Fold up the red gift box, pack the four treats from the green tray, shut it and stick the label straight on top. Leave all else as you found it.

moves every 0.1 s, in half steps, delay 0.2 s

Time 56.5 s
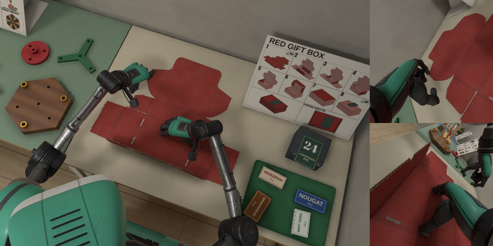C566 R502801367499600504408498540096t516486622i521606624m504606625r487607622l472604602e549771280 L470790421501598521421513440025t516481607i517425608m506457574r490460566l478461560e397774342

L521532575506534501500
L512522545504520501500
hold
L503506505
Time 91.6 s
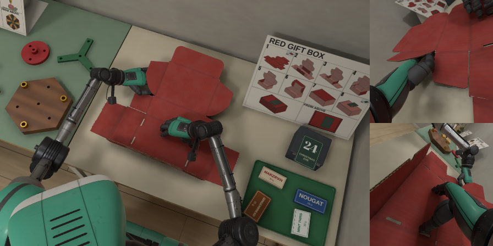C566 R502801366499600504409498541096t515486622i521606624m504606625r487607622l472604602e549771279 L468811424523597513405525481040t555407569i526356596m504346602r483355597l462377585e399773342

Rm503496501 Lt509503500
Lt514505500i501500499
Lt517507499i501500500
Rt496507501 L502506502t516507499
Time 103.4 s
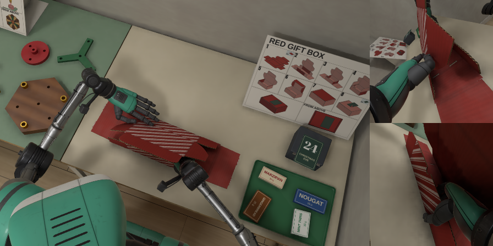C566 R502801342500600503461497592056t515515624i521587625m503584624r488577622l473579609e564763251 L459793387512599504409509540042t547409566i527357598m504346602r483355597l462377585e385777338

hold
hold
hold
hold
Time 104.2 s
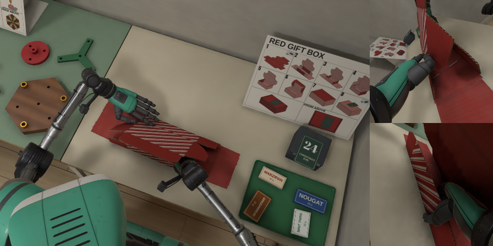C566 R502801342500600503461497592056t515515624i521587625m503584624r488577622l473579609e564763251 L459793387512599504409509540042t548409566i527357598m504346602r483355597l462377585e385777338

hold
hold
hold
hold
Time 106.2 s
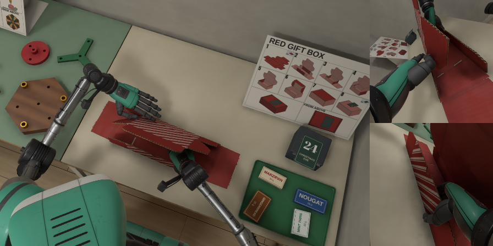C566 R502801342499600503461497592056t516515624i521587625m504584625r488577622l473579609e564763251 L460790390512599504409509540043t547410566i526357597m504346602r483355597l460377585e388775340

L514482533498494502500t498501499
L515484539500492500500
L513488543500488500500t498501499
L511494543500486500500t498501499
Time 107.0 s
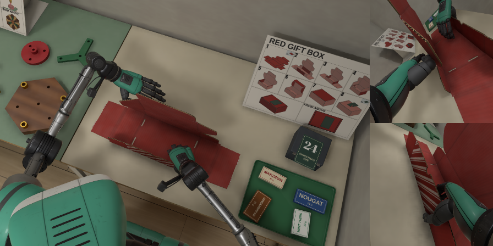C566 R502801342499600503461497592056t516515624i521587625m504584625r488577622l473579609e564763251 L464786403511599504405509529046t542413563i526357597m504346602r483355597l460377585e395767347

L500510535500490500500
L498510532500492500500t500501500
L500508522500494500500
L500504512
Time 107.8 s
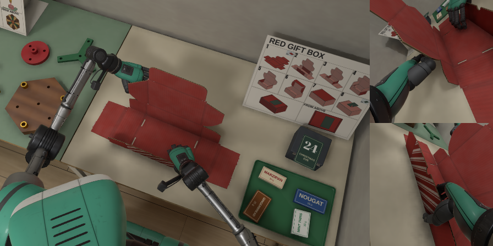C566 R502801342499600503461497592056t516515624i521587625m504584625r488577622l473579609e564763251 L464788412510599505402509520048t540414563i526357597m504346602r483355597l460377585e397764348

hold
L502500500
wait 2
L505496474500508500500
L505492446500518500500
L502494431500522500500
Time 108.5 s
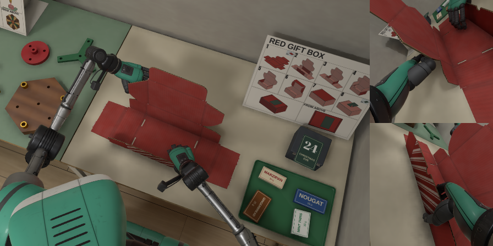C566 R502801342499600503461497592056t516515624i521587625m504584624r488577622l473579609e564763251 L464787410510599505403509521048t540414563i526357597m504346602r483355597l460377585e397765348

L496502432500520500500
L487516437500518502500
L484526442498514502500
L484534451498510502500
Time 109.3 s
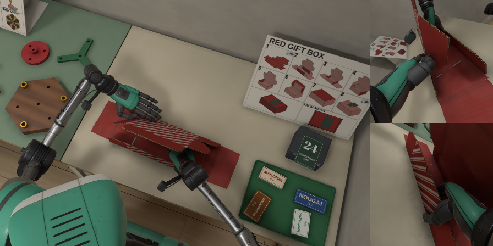C566 R502801342499600503461497592056t516515624i521587625m504584625r488577622l473579609e564763251 L460793387511599503409509540048t540414562i526356597m504346602r483355597l460377585e386777338

Lt500500501i504499497
Li504500499
L502502502i504501501
Li503503505
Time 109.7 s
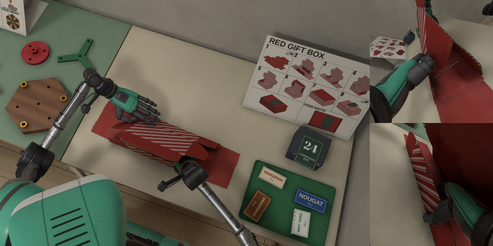C566 R502801342499600503461497592056t516515624i521587625m504584625r488577622l473579609e564763251 L460793387511599503409509539048t540414563i527356594m504346602r483355597l460377585e386777338

Li502504505
Li500504505
Li498504505
Li497503504
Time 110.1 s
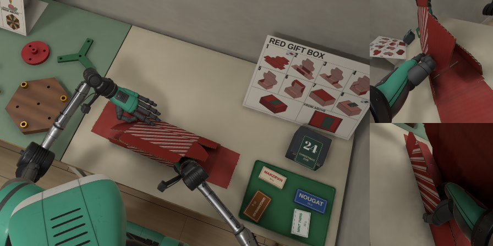C566 R502801342499600503461497592056t516515624i521587625m504584625r488577622l473579609e564763251 L460793387511599503409509539048t540414563i528357597m504346602r483355597l460377585e386777338

Li496503503
Li498500500
Li500496495
Li504497495
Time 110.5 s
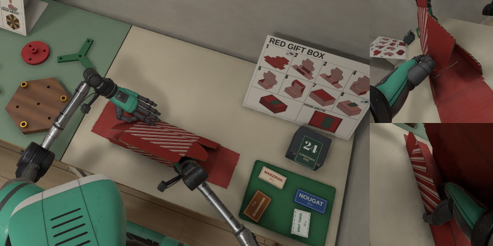C566 R502801342499600503461497592056t516515624i521587625m504584625r488577622l473579609e564763251 L460793387511599503409509540047t540414563i524358599m504346602r483355597l460377585e386777338

Li506497495
Li509497495
Li510499498
Li508501502
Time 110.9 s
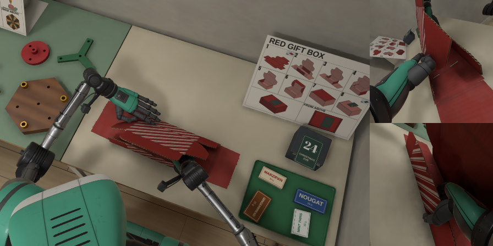C566 R502801342499600503461497592056t516515624i521587625m504584625r488577622l473579609e564763251 L460793387511599503409509539049t540414563i527355594m504346602r483355597l460377585e386777338

Li503504506
Li497504506
Li493507509
Li490503504
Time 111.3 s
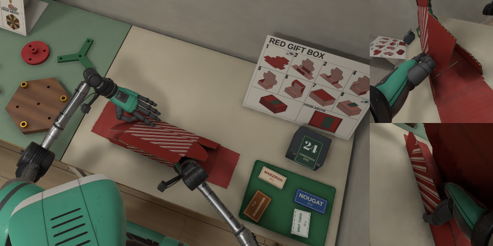C566 R502801342499600503461497592056t516515624i521587625m504584625r488577622l473579609e564763251 L460793387511599503409510539048t540414563i530355596m504346602r483355597l460377585e386777338

Li490498497
hold
Li501496495
Li506497496
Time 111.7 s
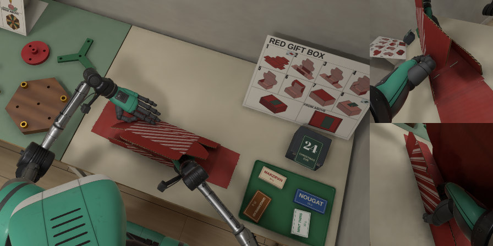C566 R502801342499600503461497592056t516515624i521587625m504584625r488577622l473579609e564763251 L460793387511599503409509540048t540414563i519356596m504346602r483355597l460377585e386777338

Li507499499
Li505500500
hold
Li504497496
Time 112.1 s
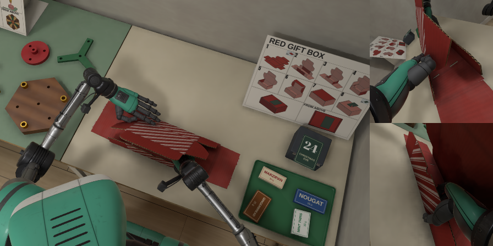C566 R502801342499600503461497592056t516515624i521587625m504584625r488577622l473579609e564763251 L460793387511599503409509540049t540414563i526354593m504346602r483355597l460377585e386777338

Li505497495
Li506497495
Li506497495
hold
Li503497495
Li498498497
Li495500501
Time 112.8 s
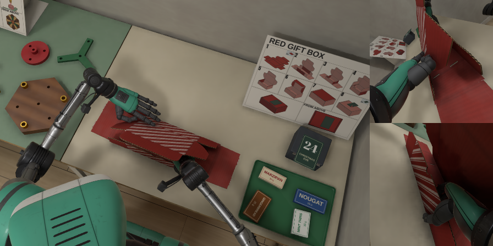C566 R502801342499600503461497592056t516515624i521587625m504584625r488577622l473579609e564763251 L460793387511599503409509539051t540414563i531350589m504346602r483355597l460377585e386777338

Li492502504
Li496504507
Li500504506
Li503502503
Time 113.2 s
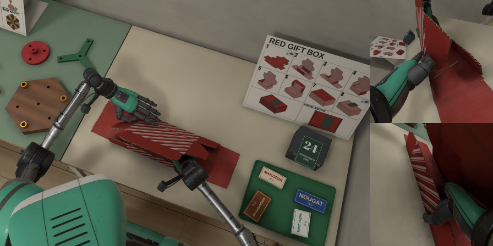C566 R502801342499600503461497592056t516515624i521587625m504584625r488577622l473579609e564763251 L460793387511599503409509540050t539414563i524352591m504346602r483355597l460377585e386777338

Li502502503
Li503500500
Li504498497
Li505497495
Li506497495
Li505497495
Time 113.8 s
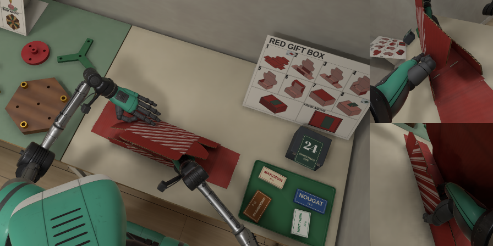C566 R502801342499600503461497592056t516515624i521587625m504584625r488577622l473579609e564763251 L460793387511599503409509539050t540414563i528353592m504346602r483355597l460377585e386777338

Li503497495
Li500497496
Li496500499
Li494502503
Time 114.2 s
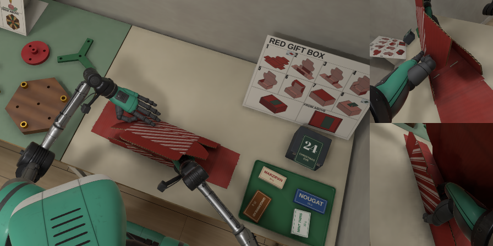C566 R502801342499600503461497592056t516515624i521587625m504584625r488577622l473579609e564763251 L460793387511599503409509539051t539414563i530350587m504346602r483355597l460377585e386777338

Li496506509
Li499506509
Li501505506
Li502502503
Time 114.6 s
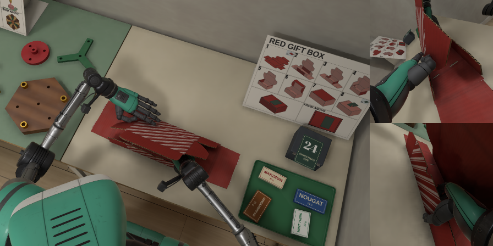C566 R502801342499600503461497592056t516515624i521587625m504584625r488577622l473579609e564763251 L460793387511599503409509540049t539414563i525354594m504346602r483355597l460377585e386777338

Li504502502
Li505503503
Li506498497
hold
Li503496495
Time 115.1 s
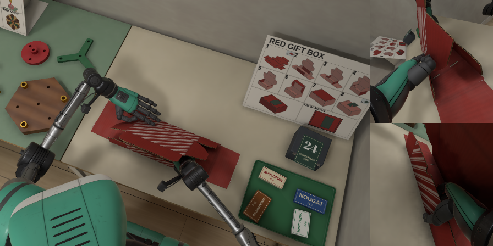C566 R502801342499600503461497592056t516515624i521587625m504584625r488577622l473579609e564763251 L460793387511599503409509539047t540414563i528357598m504346602r483355597l460377585e386777338

Li500496495
Li497496494
Li495496494
Li495496494
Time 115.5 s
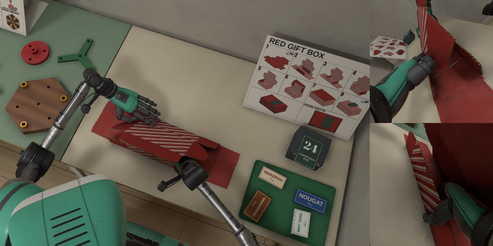C566 R502801342499600503461497592056t516515624i521587625m504584625r488577622l473579609e564763251 L460793387511599503409509539050t540414563i529353592m504346602r483355597l460377585e386777338

Li498501501
Li501504506
Li503504506
hold
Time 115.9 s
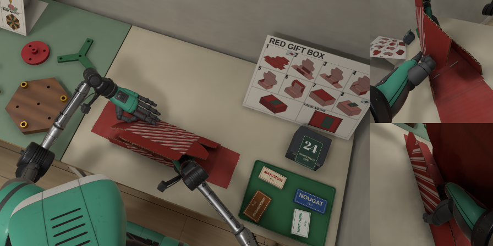C566 R502801342499600503461497592056t516515624i521587625m504584625r488577622l473579609e564763251 L460793387511599503409509540051t539414563i524351590m504346602r483355597l460377585e386777338

Li503499498
Li504497495
Li505497495
Li505497495
Li505497495
Li504497495
Li502497495
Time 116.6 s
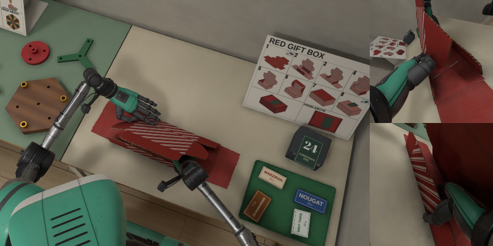C566 R502801342499600503461497592056t516515624i521587625m504584625r488577622l473579609e564763251 L460793387511599503409509539050t540414563i528353593m504346602r483355597l460377585e386777338

Li499497494
Li497497494
Li496497494
Li497498497
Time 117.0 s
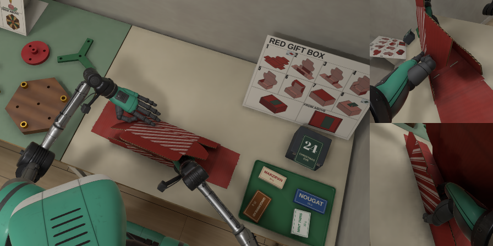C566 R502801342499600503461497592056t516515624i521587625m504584625r488577622l473579609e564763251 L460793387511599503409509539050t540414563i528351590m504346602r483355597l460377585e386777338

Li500501502
Li501502504
Li502504506
hold
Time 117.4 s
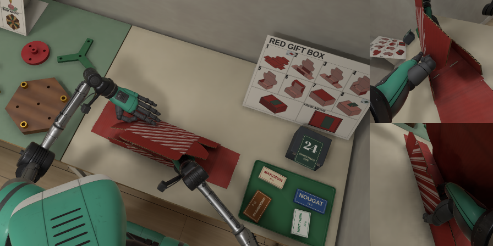C566 R502801342499600503461497592056t516515624i521587625m504584625r488577622l473579609e564763251 L460793387511599503409509540051t539414563i526351589m504346602r483355597l460377585e386777338

Li501504504
Li501502502
Li502501501
Li502505505
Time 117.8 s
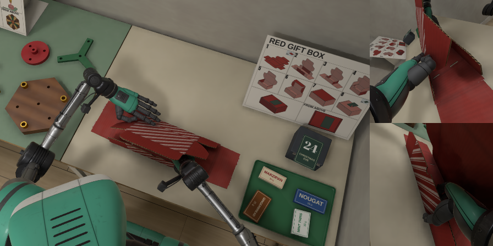C566 R502801342499600503461497592056t516515624i521587625m504584625r488577622l473579609e564763251 L460793387511599503409509540049t540414563i526354594m504346602r483355597l460377585e386777338

Li502507508
Li502509510
Li501507508
hold
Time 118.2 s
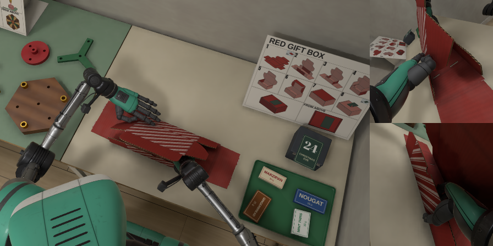C566 R502801342499600503461497592056t516515624i521587625m504584625r488577622l473579609e564763251 L460793387511599503409509539047t540414563i527358598m504346602r483355597l460377585e386777338

Li500502502
Li500499499
Li500496495
Li500494493
Li500495493
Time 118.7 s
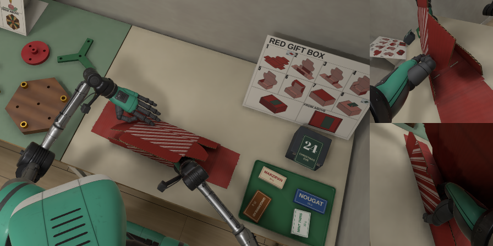C566 R502801342499600503461497592056t516515624i521587625m504584625r488577622l473579609e564763251 L460793387512599503409510539047t540414563i526358599m504346602r483355597l460377585e386777338

Li501496494
Li502498496
Li502502502
Li500504505
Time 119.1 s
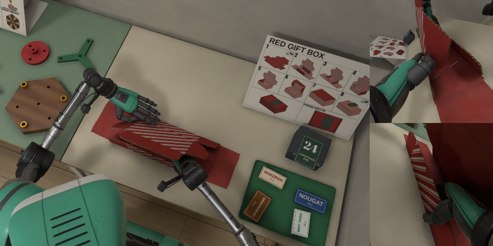C566 R502801342499600503461497592056t516515624i521587625m504584625r488577622l473579609e564763251 L460793387511599503409509540050t540414563i527353591m504346602r483355597l460377585e386777338

Li499504506
Li499503505
Li500504505
Li501505506
L502502502i502506507
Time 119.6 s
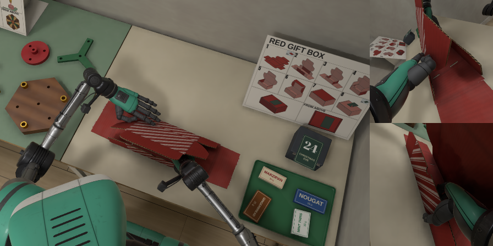C566 R502801342499600503461497592056t516515624i521587625m504584625r488577622l473579609e564763251 L460793387511599503409509540048t540414563i526355595m504346602r483355597l460377585e386777338

L504492511i503506506
L509482520i503504505
L511474528500498502500i502501501
L514476533500496502500i501496496
